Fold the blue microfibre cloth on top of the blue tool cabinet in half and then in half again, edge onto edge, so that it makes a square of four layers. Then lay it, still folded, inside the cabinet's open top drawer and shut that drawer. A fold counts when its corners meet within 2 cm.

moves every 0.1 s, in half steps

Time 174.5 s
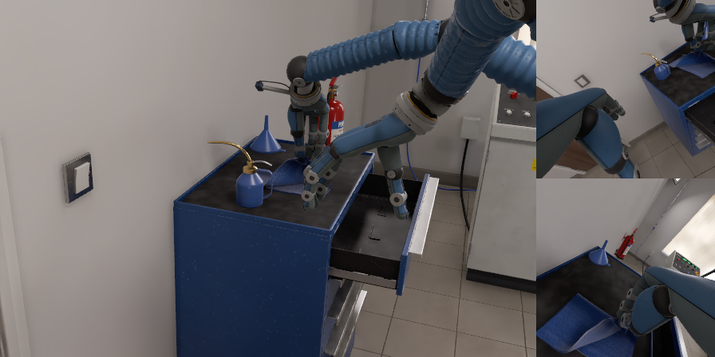C521 R527643673501600502532498595000t526565698i539580700m506582700r478581694e607540583 L548621532500600500594500467154t526517696i537333698m507332700r478331694e577500422

R516534527
R512522512
hold
hold
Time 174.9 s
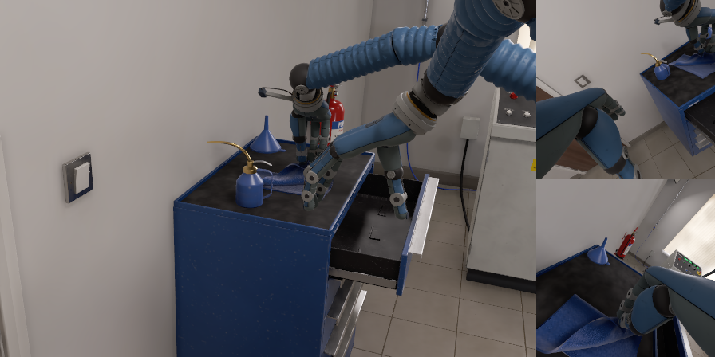C521 R528647677501600502532498595000t526565698i539580700m506582700r478581694e608543585 L548621532500600500594500467154t526517696i537333698m507332700r478331694e577500422

hold
hold
hold
hold
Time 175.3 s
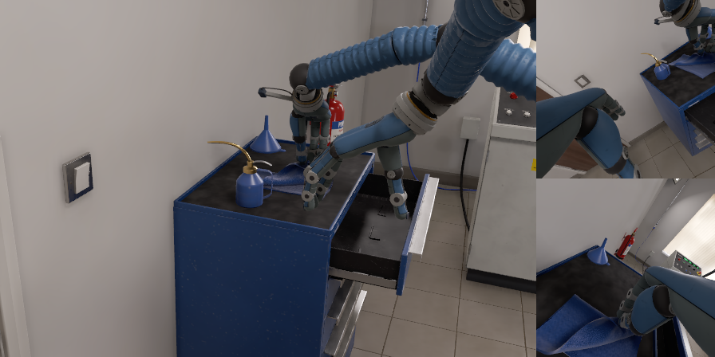C521 R528647677501600503532497595000t526565698i539580700m506582700r478581694e608543585 L548621532500600500594500467154t526517696i537333698m507332700r478331694e576500422

R504498495
hold
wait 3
R504496497
hold
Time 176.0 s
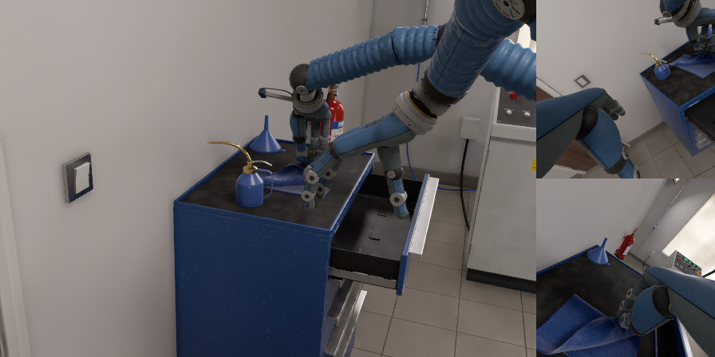C521 R528647677501600503532497595000t526565698i539580700m506582700r478581694e608543585 L548621532500600500594500467154t526517696i537333698m507332700r478331694e577500422

R504498491
R506500472
R508504455
R512506442e493490481
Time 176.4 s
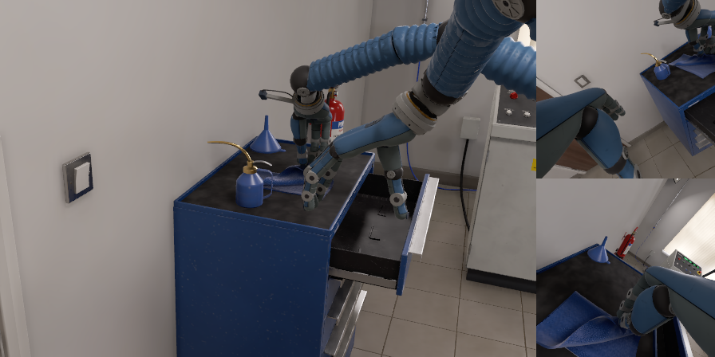C521 R529649673501600502532497595000t526565698i539580700m506582700r478581694e607540583 L548621532500600500594500467154t526517696i537333698m507332700r478331694e576500422

R520506439
R529510438
R533512443
R536516446
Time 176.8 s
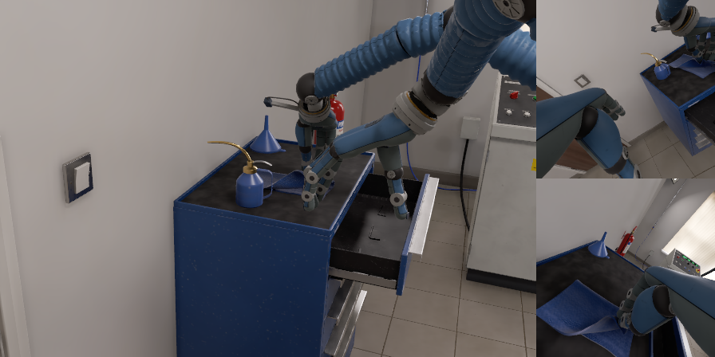C521 R532651663500600503531497595000t526565698i539580700m506582700r478581694e608532577 L548621532500600500594500467154t526517696i537333698m507332700r478331694e576500422

R536518451
R534516456
R527514466
R516504479
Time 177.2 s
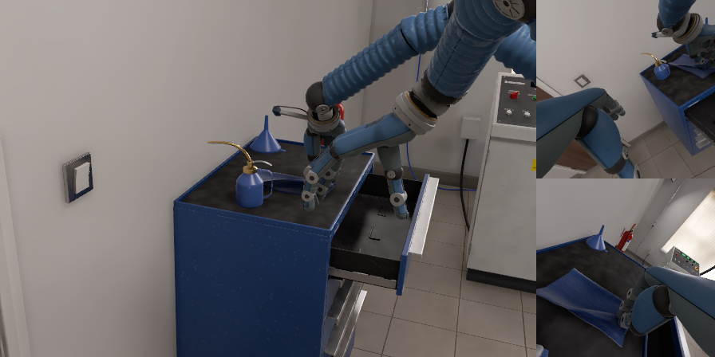C521 R538655656500600503531497595000t526565698i539580700m506582700r478581694e609526572 L548621532500600500594500467154t526517696i537333698m507332700r478331694e576500422

hold
hold
hold
hold
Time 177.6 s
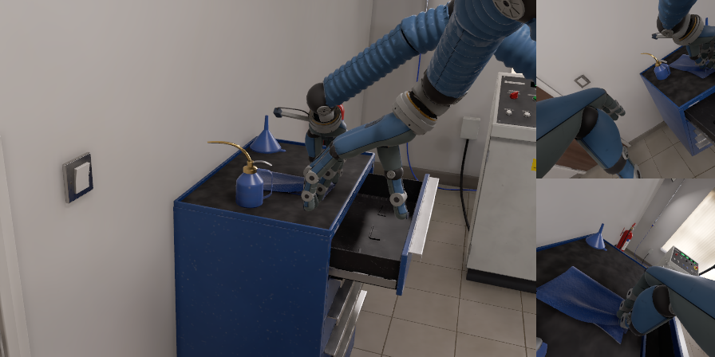C521 R539655655501600503532497595000t526565698i539580700m506582700r478581694e609526571 L548621532500600500594500467154t526517696i537333698m507332700r478331694e576500422

hold
hold
R501508494
R502518492
R500528491
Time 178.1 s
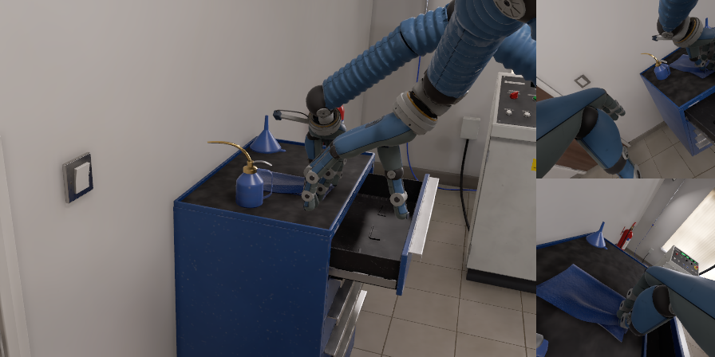C521 R539658654501600503532497595000t526565698i539580700m506582700r478581694e608527571 L548621532500600500594500467154t526517696i537333698m507332700r478331694e576500422

R500524491
R501514494
R503504495
hold
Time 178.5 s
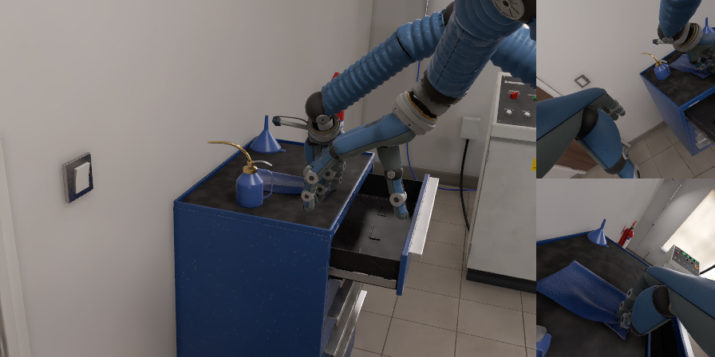C521 R539661654501600503532497595000t526565698i539580700m506582700r478581694e607529571 L548621532500600500594500467154t526517696i537333698m507332700r478331694e576500422

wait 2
Rt504531487
Rt503521491i497491495m501496496r500505500
Rt501501498i499505499m501508499r500511500
Rt500486500i499516500m501514499r500515500
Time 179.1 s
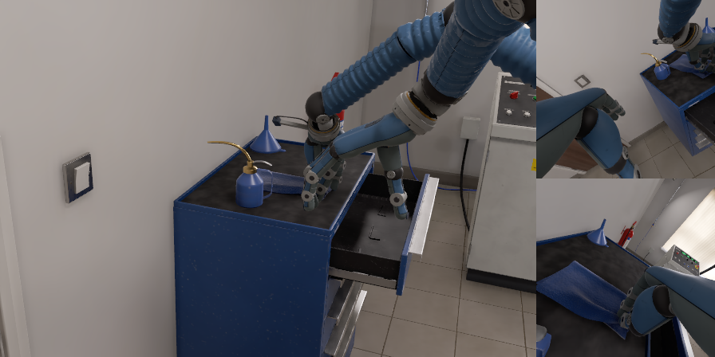C521 R538661654501600503532497595000t526566697i538583700m506585699r478586694e607529571 L548621532500600500594500467154t526517696i537333698m507332700r478331694e576500422

Rt500483501i500515500m501516500r500511499
R502496496t500485502i499512501r500509500
Rt500495501i499505500m500504501e496522518
hold
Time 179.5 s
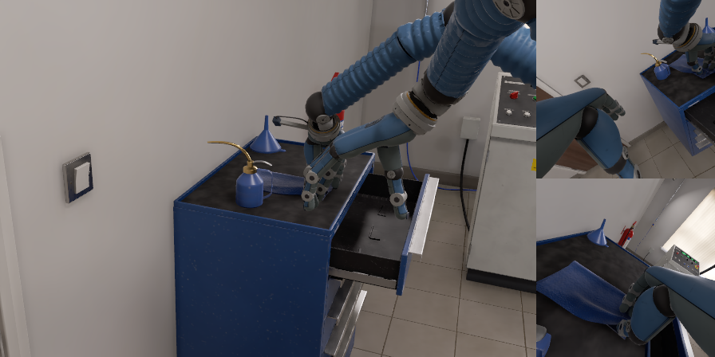C521 R538661654501600503532497595024t526550698i537598700m507600699r478599694e607529571 L548621532500600500594500467154t526517696i537333698m507332700r478331694e576500422

hold
Rt500501500m500499500
hold
hold
R502474496t500498500i500502500m500502500r500502500
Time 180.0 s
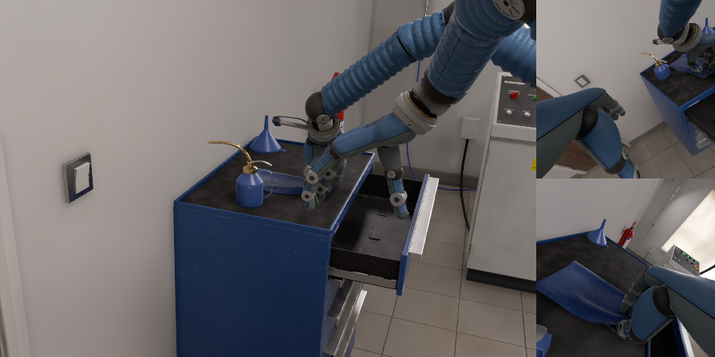C521 R538661654501600503532497595022t526551698i537599700m507599700r478600694e607529572 L548621532500600500594500467154t526517696i537333698m507332700r478331694e576500422

R501450498500498500500
R496432500500490500500
R491432505500480500500
R483452508500468500500
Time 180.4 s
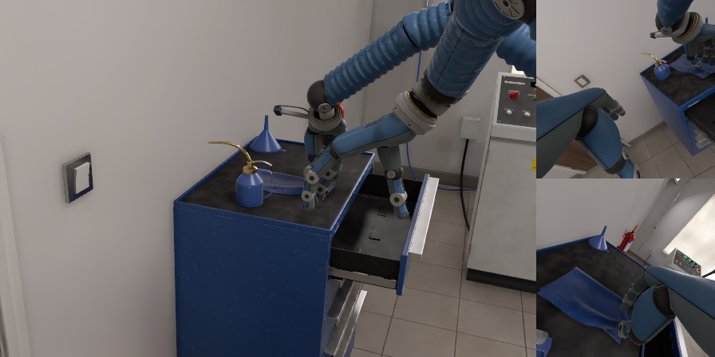C521 R538652654501600503527497596026t526549698i537601700m507601700r478602694e610523571 L548621532500600500594500467154t526517696i537333698m507332700r478331694e576500422

R479470512500460500500
R476488513500454500500
R476494513500454500500
R476496513499454502500e519506544
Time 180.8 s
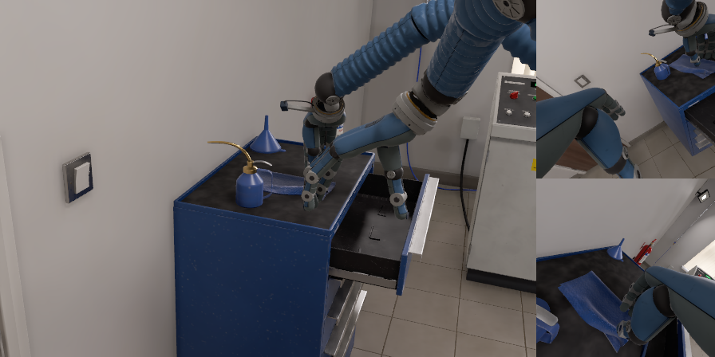C521 R533649657501600503501497600026t526549698i537601700m507601700r478602694e614519574 L548621532500600500594500467154t526517696i537333698m507332700r478331694e576500422

R477494511501454503500e522508548
R476494513501454503500
R477494511501454503500
R477496511499454502500
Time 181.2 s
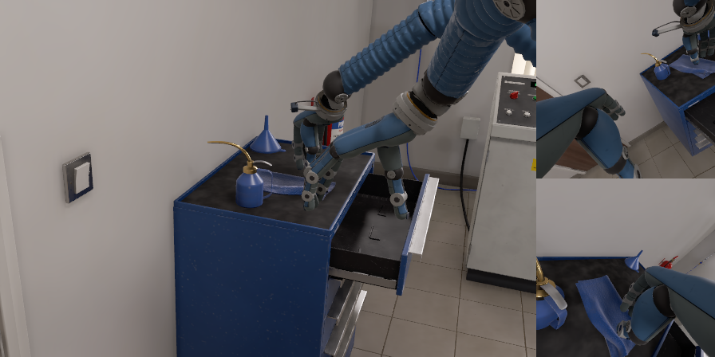C521 R529649660500600503472498596026t526549698i537601700m507601700r478602694e620518582 L548621532500600500594500467154t526517696i537333698m507332700r478331694e576500422

R477496511501454503500
R478496514501454503500
R477496511500454504500
R479496512498454504500
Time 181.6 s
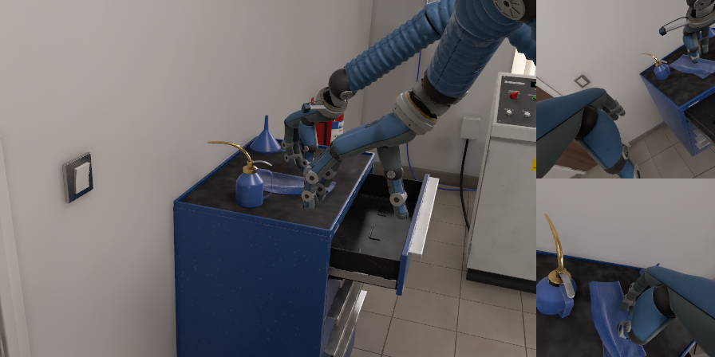C521 R524649663500600503446498584026t526549698i537601700m507601700r478602694e626519592 L548621532500600500594500467154t526517696i537333698m507332700r478331694e576500422

R477496511498454504500
R476496513498454504500
R476496513498454504500
R475496515498454504500
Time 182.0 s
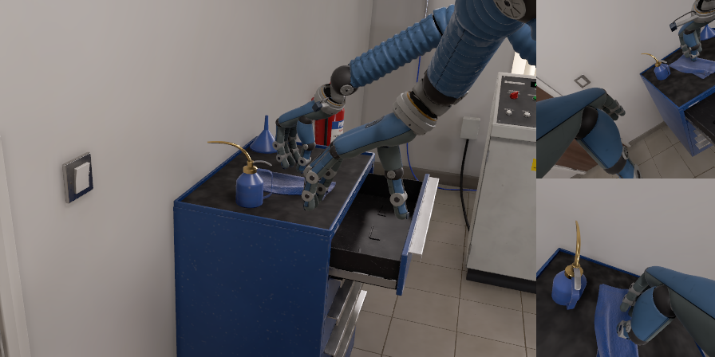C521 R520649665500600502425499566026t526549698i537601700m507601700r478602694e636527607 L548621532500600500594500467154t526517696i537333698m507332700r478331694e576500422

R477494516498456504500
R477494516498456504500
R480494515497460505500
R486496511499468506500
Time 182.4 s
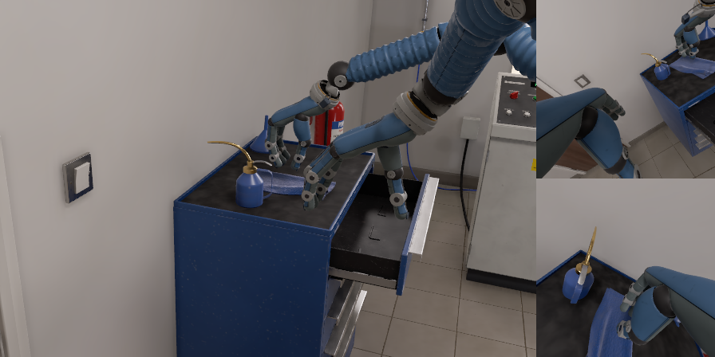C521 R515649668500600501410500543026t526549698i537601700m507601700r478602694e643542620 L548621532500600500594500467154t526517696i537333698m507332700r478331694e576500422

R492496507499478506500
R497496501499488506500
hold
R502496496
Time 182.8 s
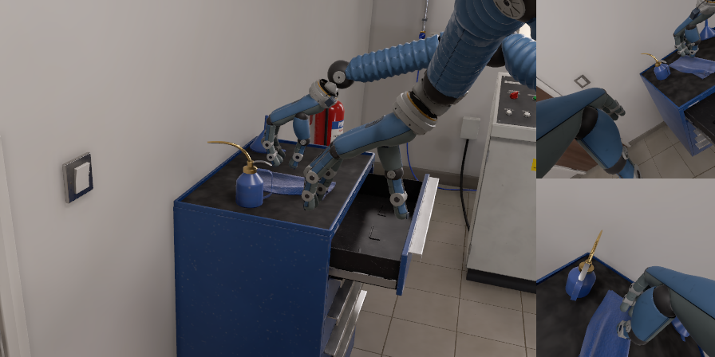C521 R514649670498600501406498533026t526549698i537601700m507601700r478602694e645549623 L548621532500600500594500467154t526517696i537333698m507332700r478331694e576500422

hold
R502496496500500500500
hold
hold
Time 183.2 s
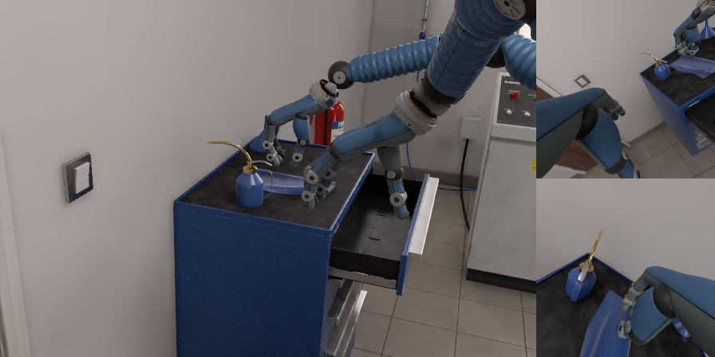C521 R513649670498600501406497533026t526549698i537601700m507601700r478602694e645549624 L548621532500600500594500467154t526517696i537333698m507332700r478331694e576500422

R505512494
R506530492
R508550493
R505554494e481550502
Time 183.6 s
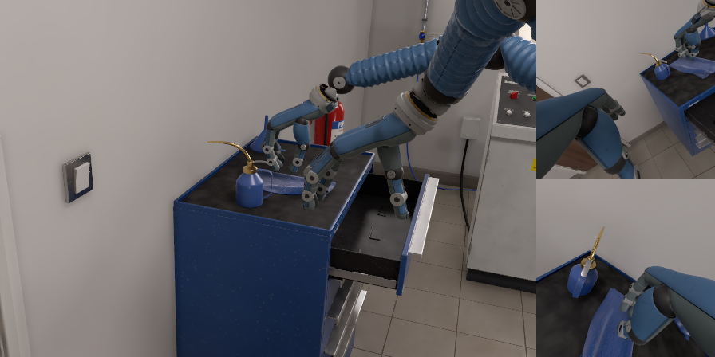C521 R514654669498600501406498533026t526549698i537601700m507601700r478602694e644551624 L548621532500600500594500467154t526517696i537333698m507332700r478331694e576500422

R505550494e481550502
R506542492
R507526494
hold
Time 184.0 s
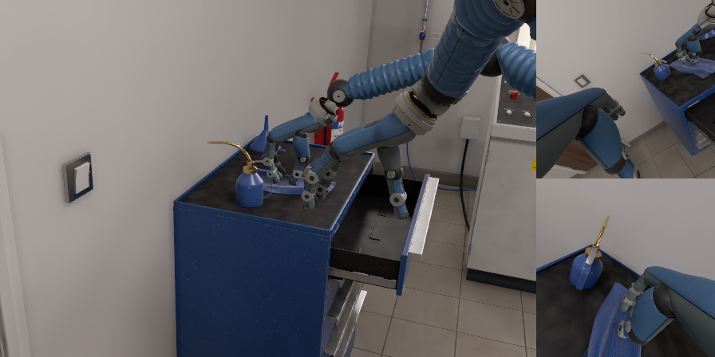C521 R514663669498600500406498533026t526549698i537601700m507601700r478602694e643555625 L548621532500600500594500467154t526517696i537333698m507332700r478331694e576500422

hold
hold
hold
hold
R503498495
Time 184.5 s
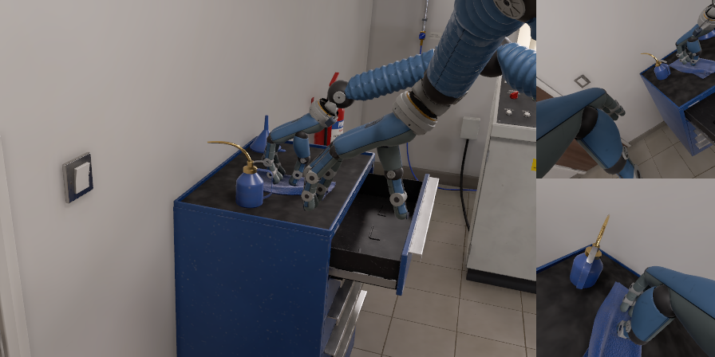C521 R514663669497600501406497533026t526549698i537601700m507601700r478602694e644555625 L548621532500600500594500467154t526517696i537333698m507332700r478331694e576500422

R503500495
R503502495t501500500
hold
R504502495
R504504495
Rt501499500
hold
Rm499500500
Rm499500499
Ri500501501
Rt500503500i500497500m500496500r500496500
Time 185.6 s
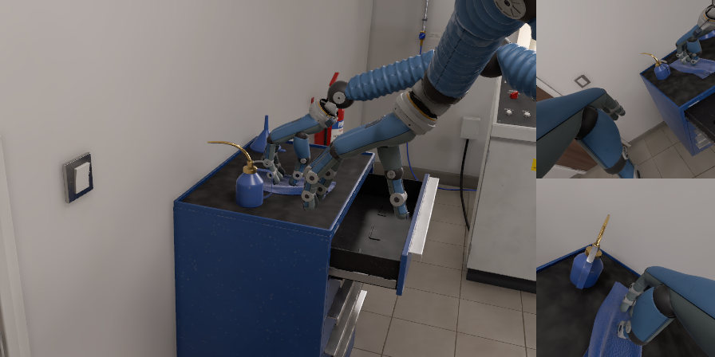C521 R514663669498600501406497533026t526549698i537601700m506601699r478602694e643556625 L548621532500600500594500467154t526517696i537333698m507332700r478331694e576500422

R503502495t500504500i500495500r500495500
R502504496t500504500i500494500r500495500
Rt500505500i500495500m501495500r500495500
Ri500494500r500495500
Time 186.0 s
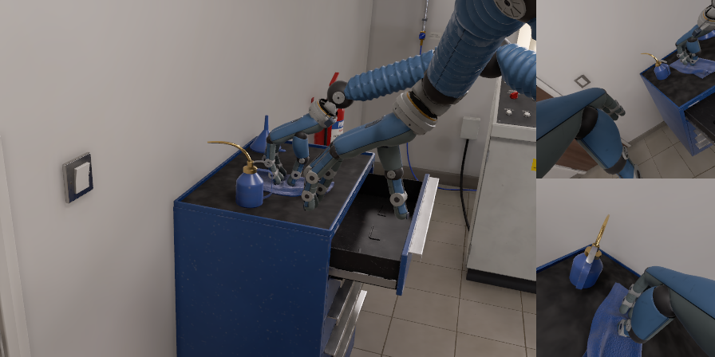C521 R514663669497600500406497533016t526553698i537594700m507595699r478595694e643556624 L548621532500600500594500467154t526517696i537333698m507332700r478331694e576500422

Rt500505500i500494500m500496500r500495500
Rt500505500i500494500m500496500r500495500
Rt500505500i500494500m500496501r500495500
Rt500505500i500493500m500496501r500495500
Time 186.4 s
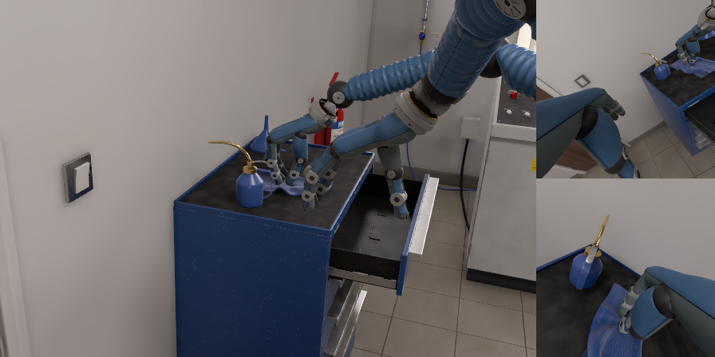C521 R514663669497600501406497533006t526557698i537588701m507590700r478588694e643556624 L548621532500600500594500467154t526517696i537333698m507332700r478331694e576500422

Rt500506500i500493499m500495500r500495500
Rt500506500i500493499m500494500r500495500
Rt500502499i500496499m500494499r500495500
Rm500494500
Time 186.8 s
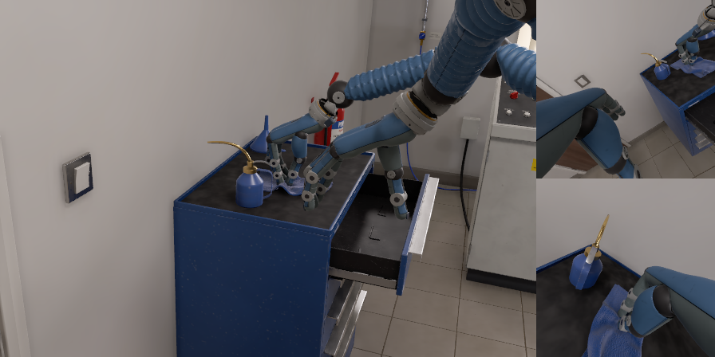C521 R514663669497600501406497533000t526558699i537584701m507584700r478582694e643556624 L548621532500600500594500467154t526517696i537333698m507332700r478331694e576500422

Rt501512497i499493498m500498499
Rt502524493i499486495m500496497
Rt504536487i499480492m501493495
R504504495t505538485i499478490m501491495
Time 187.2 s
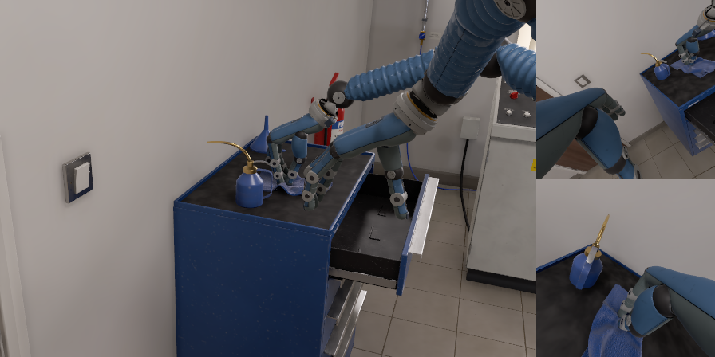C521 R514663669497600501406497533000t526561698i538584701m507582699r478581694e643556624 L548621532500600500594500467154t526517696i537333698m507332700r478331694e576500422

Ri498478491m501492496
hold
R501504494t504535486
hold
R500504496
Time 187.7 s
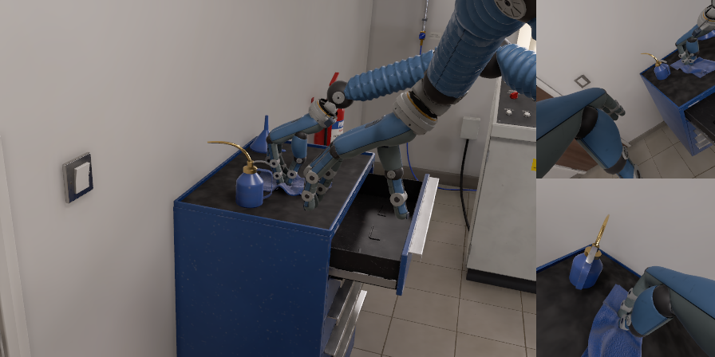C521 R514663669497600500406497533000t526562698i538584701m507582699r478581694e643556624 L548621532500600500594500467154t526517696i537333698m507332700r478331694e576500422

hold
R500502496
R500502496
hold
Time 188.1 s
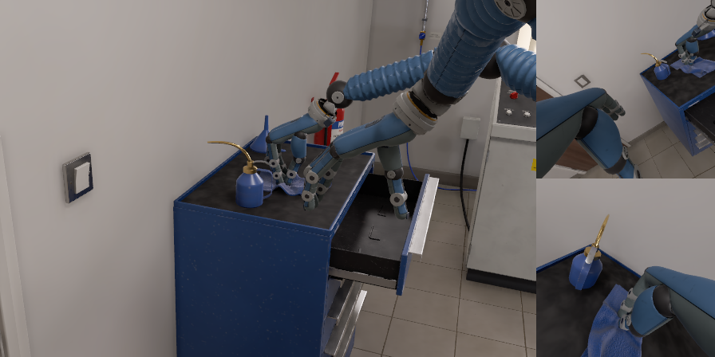C521 R513663669497600500406497533000t526562698i538584701m507582699r478581694e642557624 L548621532500600500594500467154t526517696i537333698m507332700r478331694e576500422

hold
hold
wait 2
R503478495
R503460495
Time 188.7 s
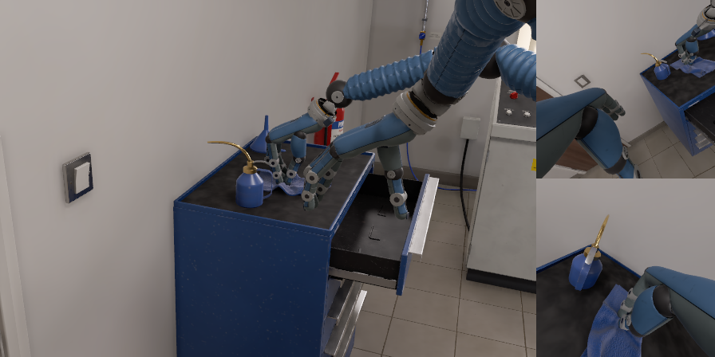C521 R513662669498600500406498533000t526562698i538584701m507582699r478581694e642556624 L548621532500600500594500467154t526517696i537333698m507332700r478331694e576500422

R503436495
R503422495
R503414495
R504412495
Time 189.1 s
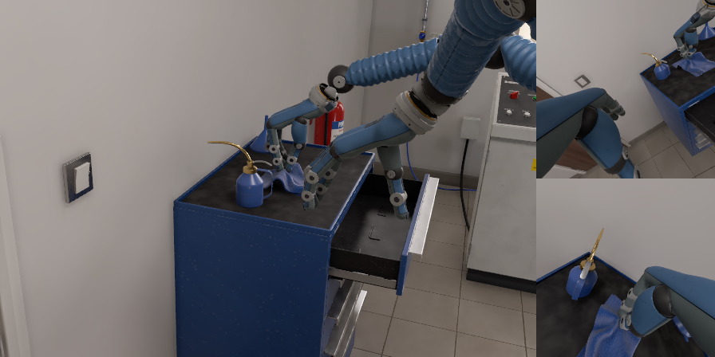C521 R513650669497600501406497533000t526562698i538584701m507582699r478581694e645550624 L548621532500600500594500467154t526517696i537333698m507332700r478331694e576500422

R503416495
R502416496
R496418498502502501500e488496492
R490420502503502504500e485502493
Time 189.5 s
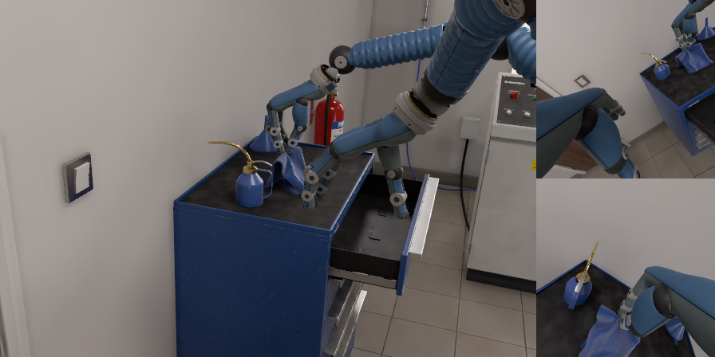C521 R513636669497600501406496533000t526562698i538584701m507582699r478581694e646544623 L548621532500600500594500467154t526517696i537333698m507332700r478331694e576500422

R474426512504500511500e479514493
R460434523506500516500e471524491
R440452534509500524500
R430472540511502529500
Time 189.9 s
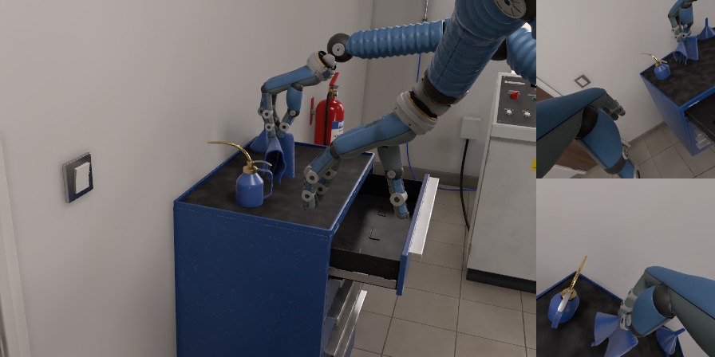C521 R504625675487599505407486533000t526562698i538584701m507582699r478581694e645544622 L548621532500600500594500467154t526517696i537333698m507332700r478331694e576500422

R436486538511500529500
R452492528509500524500
R475492515508502517500
hold
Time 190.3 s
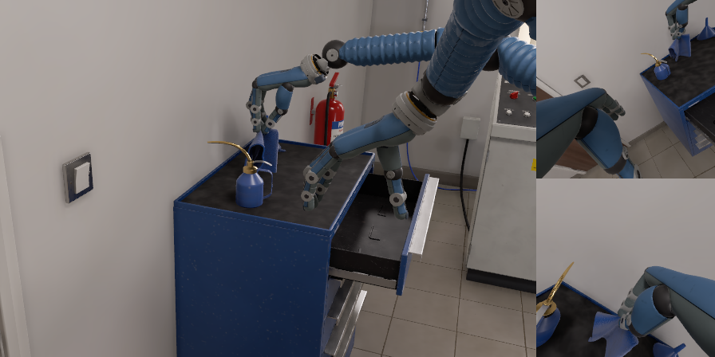C521 R495625680475597509409474532000t526562698i538584701m507582699r478581694e641551622 L548621532500600500594500467154t526517696i537333698m507332700r478331694e576500422

hold
hold
hold
hold
